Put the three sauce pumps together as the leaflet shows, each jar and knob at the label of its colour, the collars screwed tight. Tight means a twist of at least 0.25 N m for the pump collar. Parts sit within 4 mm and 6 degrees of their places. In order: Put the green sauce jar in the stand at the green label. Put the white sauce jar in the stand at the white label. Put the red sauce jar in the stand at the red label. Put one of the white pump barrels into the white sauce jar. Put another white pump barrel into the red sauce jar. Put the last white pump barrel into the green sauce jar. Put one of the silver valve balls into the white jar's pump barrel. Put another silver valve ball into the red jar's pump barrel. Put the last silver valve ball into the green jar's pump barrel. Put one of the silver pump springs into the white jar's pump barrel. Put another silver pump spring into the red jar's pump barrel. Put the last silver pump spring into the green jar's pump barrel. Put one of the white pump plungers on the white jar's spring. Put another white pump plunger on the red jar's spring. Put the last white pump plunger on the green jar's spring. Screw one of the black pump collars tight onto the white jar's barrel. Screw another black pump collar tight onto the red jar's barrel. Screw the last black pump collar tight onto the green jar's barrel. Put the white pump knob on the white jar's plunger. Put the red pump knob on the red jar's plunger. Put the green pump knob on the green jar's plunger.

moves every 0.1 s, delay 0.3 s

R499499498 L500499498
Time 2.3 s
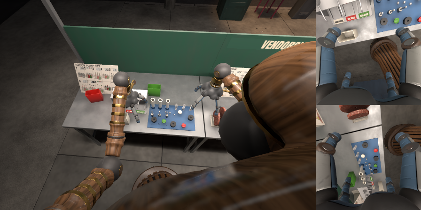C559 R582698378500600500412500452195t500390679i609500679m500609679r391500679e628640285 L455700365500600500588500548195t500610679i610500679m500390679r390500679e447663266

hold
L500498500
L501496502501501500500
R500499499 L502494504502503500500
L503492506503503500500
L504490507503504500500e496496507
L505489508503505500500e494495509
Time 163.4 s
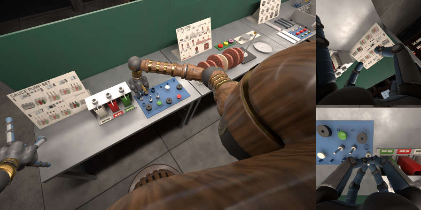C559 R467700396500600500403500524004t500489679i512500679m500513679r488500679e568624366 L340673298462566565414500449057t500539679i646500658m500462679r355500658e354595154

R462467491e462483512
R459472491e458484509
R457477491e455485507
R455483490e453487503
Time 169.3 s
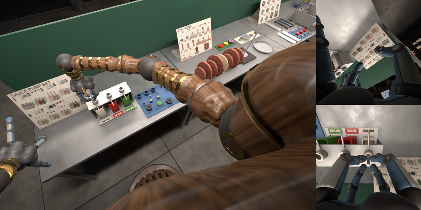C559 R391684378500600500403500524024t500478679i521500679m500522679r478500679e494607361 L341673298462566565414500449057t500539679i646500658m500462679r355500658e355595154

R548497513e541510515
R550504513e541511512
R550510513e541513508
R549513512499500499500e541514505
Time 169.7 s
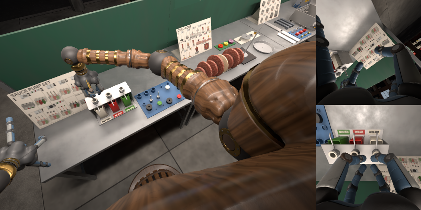C559 R402677382499600501403499524025t500477679i523500679m500523679r478500679e505605368 L341673298462566565414500449057t500539679i646500658m500462679r355500658e355595154

R549515511e540513503
R548516512e540512501
R548517512e539512499
R548518511e539512497
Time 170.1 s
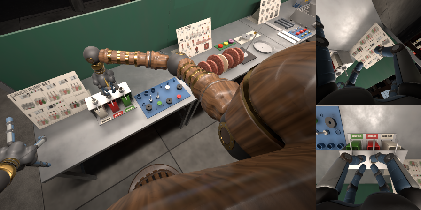C559 R423682388499600500403499524025t500477679i523500679m500523679r478500679e525611372 L340673298462566565414500449057t500539679i646500658m500462679r355500658e354595154

R548517511e538510496
R548516512e537509494
R547517513e536508493
R546518513e534507492
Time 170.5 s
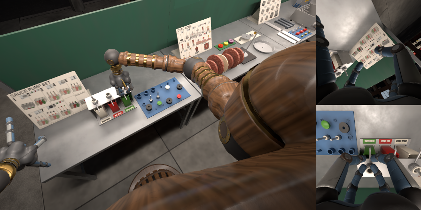C559 R444689393499600500403499524025t500477679i523500679m500523679r478500679e545617372 L340673298462566565414500449057t500539679i646500658m500462679r355500658e354595154

R546519511e533507490
R546519511e532507489
R544519512e529506489
R540519512e525505490
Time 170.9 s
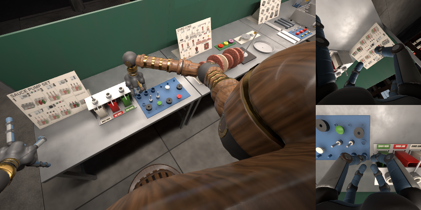C559 R465698399500600500403500524025t500477679i523500679m500523679r478500679e563621368 L340673298462566565414500449057t500539679i646500658m500462679r355500658e354595154

R529521508e515506492
R516522503e505507494
R507514500
R502504500
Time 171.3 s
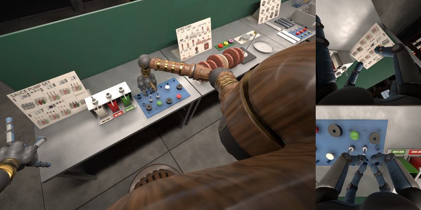C559 R483707405500600500403500524025t500477679i523500679m500523679r478500679e577624363 L340673298462566565414500449057t500539679i646500658m500462679r355500658e354595154

R501500500
hold
hold
hold
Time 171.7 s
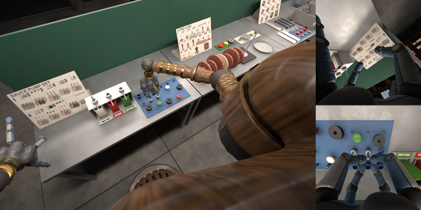C559 R485712405500600500403500524025t500477679i523500679m500523679r478500679e579626361 L340673298462566565414500449057t500539679i646500658m500462679r355500658e354595154

R502508500
R502517500t500503500i497500500m500496500r503500500
R502520500t500505500i495500500m500494500r506500500
R502518499t500505500i495500500
R502510499t500505500i495500500m500494500r506500500
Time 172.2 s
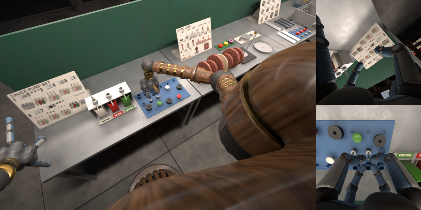C559 R486715405500600500403500524025t500477679i523500679m500523679r478500679e579627361 L340673298462566565414500449057t500539679i646500658m500462679r355500658e354595154

R501502500t500505500i495500500m500494500r506500500
Rt500505500i495500500m500494500r506500500
Rt500506500i494500500m500493499r507500499
Rt500504500i494500500m500497499r507500499
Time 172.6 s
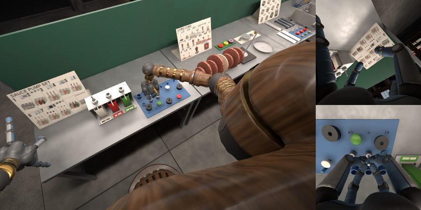C559 R486721405500600500403500524013t500484679i517500679m500516680r484500680e577630359 L340673298462566565414500449057t500539679i646500658m500462679r355500658e354595154

Rt500503498i496500498m500494497r505500497
R501498499t500505496i492500494m500490494r509500494
R502487499t500508494i488500491m500485491r513500491
R501474499t500509495i487500492
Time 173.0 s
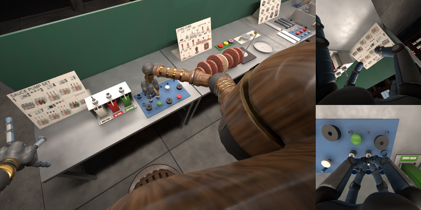C559 R486721406500600500403500524006t500487680i514500681m500513681r488500681e577630359 L340673298462566565414500449057t500539679i646500658m500462679r355500658e354595154

R496462499e501484511
R490455498e496480515
R480456496
R470461494
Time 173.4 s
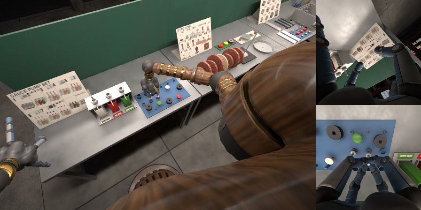C559 R486713405500600500403500524004t500488679i513500679m500512679r489500679e579628360 L340673298462566565414500449057t500539679i646500658m500462679r355500658e354595154

R463468493
R458473491e464488516
R457475491e462487515
R458475492e461487512
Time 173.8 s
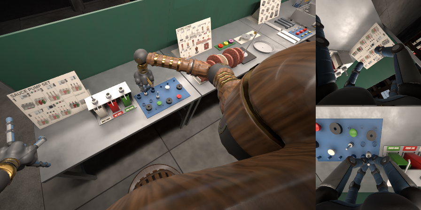C559 R475694404500600500403500524004t500488679i513500679m500512679r489500679e574621366 L340673298462566565414500449057t500539679i646500658m500462679r355500658e354595154

R458475491e460487510
R458475492e459486509
R457477492e457486508
R456479492e456486505
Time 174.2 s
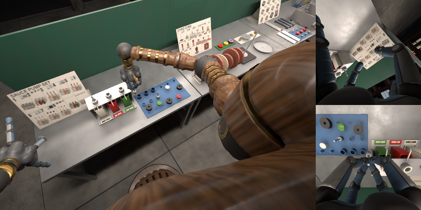C559 R455684400500600500403500524004t500488679i513500679m500512679r489500679e559616372 L340674298462566565414500449057t500539679i646500658m500462679r355500658e354595154

R455481492e455486502
R455483491e454486500
R455488490e453487497
R456495490
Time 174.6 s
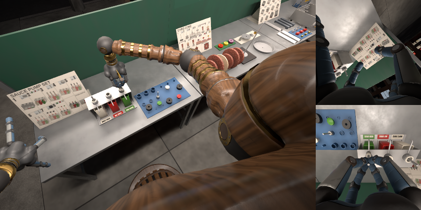C559 R435674396501600500403501524004t500488679i513500679m500512679r489500679e540609375 L340673298462566565414500449057t500539679i646500658m500462679r355500658e354595154

R467504494
R482512496
R494511498
R501506500
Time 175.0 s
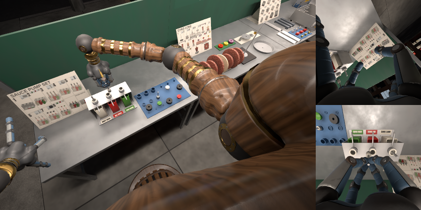C559 R415670392501600500403501524004t500488679i513500679m500512679r489500679e520603374 L340673298462566565414500449057t500539679i646500658m500462679r355500658e355595154

R503502500
hold
hold
hold
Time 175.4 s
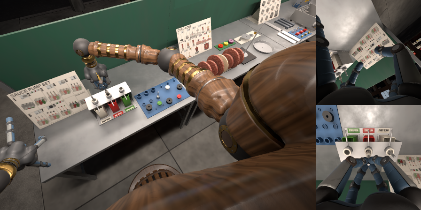C559 R412674392500600500403501524004t500488679i513500679m500512679r489500679e514604372 L341673298462566565414500449057t500539679i646500658m500462679r355500658e355595154

R502501499t500509495r511500494
R503503498
R503507498
R502510499
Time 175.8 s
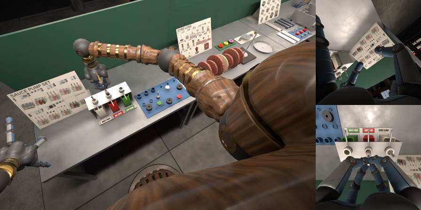C559 R411675392500600500403500524004t500488679i513500679m500512679r489500679e515605372 L340673298462566565414500449057t500539679i646500658m500462679r355500658e355595154

R502507499
R501502499
hold
hold
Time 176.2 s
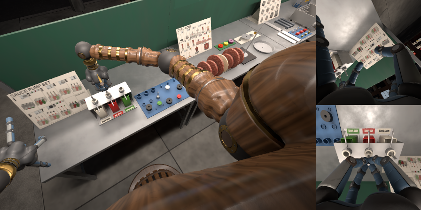C559 R412678391500600500403500524004t500488679i513500679m500512679r489500679e515606371 L340673298462566565414500449057t500539679i646500658m500462679r355500658e354595154

R502505499t500511493i485500491m500484490r514500491
R502512499t500510494m500484491r514500492
R502515500t500503498i495500497m500495497r505500497e496503497
R502513500t500499500i501500500m500501500r499500500
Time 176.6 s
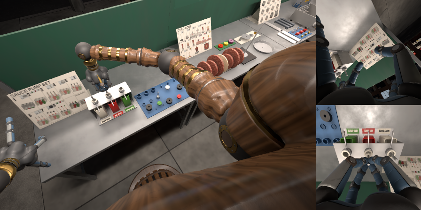C559 R412679391500600500403500524004t500488679i513500679m500512679r489500679e515607371 L340673298462566565414500449057t500539679i646500658m500462679r355500658e355595154

R502507500t500499500i501500500m500502500r498500500
Rt500498500i502500500m500502500r498500500
Rt500498500i502500500m500502500r498500500
Rt500494500i506500500m500506500r494500500
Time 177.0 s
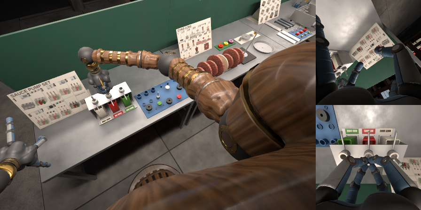C559 R412685391500600500403500524007t500487679i515500679m500513680r488500679e514609370 L340674298462566565414500449057t500539679i646500658m500462679r355500658e355595154

Rt500493500i507500500m500508500r492500500
Ri505500500
Rm500504500
R502497499
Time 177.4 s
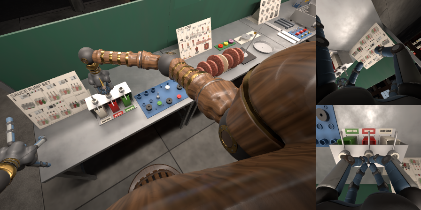C559 R412686391500600500403500524015t500482679i518500679m500517679r484500679e515609370 L340674298462566565414500449057t500539679i646500658m500462679r355500658e355595154

R503487500
R508477501t500499500i501500500r499500500
R526479505
R544487509r499500500e538501510
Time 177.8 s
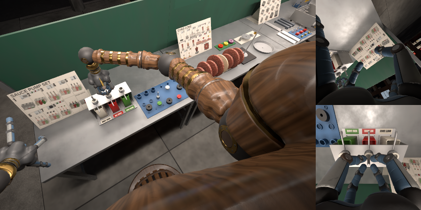C559 R412685391500600500403500524024t500478679i522500679m500522679r479500679e515609370 L340674298462566565414500449057t500539679i646500658m500462679r355500658e355595154

R552499512e545505508
R554508512e544510503
R552513512e542511500
R549514512e539510498
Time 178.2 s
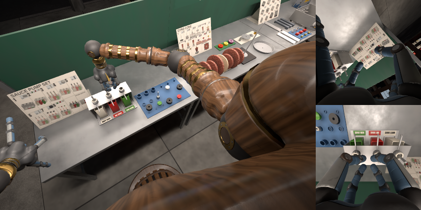C559 R425677395500600501403499524025t500478679i522500679m500522679r478500679e526608374 L341673298462566565414500449057t500539679i646500658m500462679r355500658e355595154

R548515511e538510495
R549517510e538510493
R549519511e537510492
R549520512e535509491
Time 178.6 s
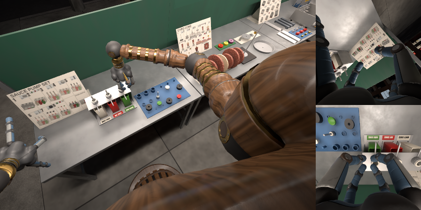C559 R447683400499600500403499524025t500477679i522500679m500522679r478500679e547613374 L340673298462566565414500449057t500539679i646500658m500462679r355500658e354595154

R548521512e534508489
R548522511e532508488
R547521511e531507488
R547519511e529506487
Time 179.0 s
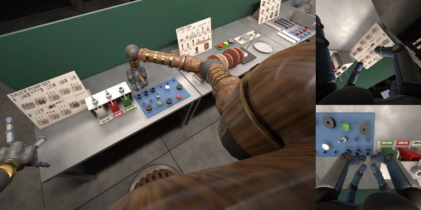C559 R468692406500600500403500524025t500477679i523500679m500522679r478500679e565618370 L340673298462566565414500449057t500539679i646500658m500462679r355500658e354595154

R545520510e527506487
R542522510e522505488
R530523507
R517521504
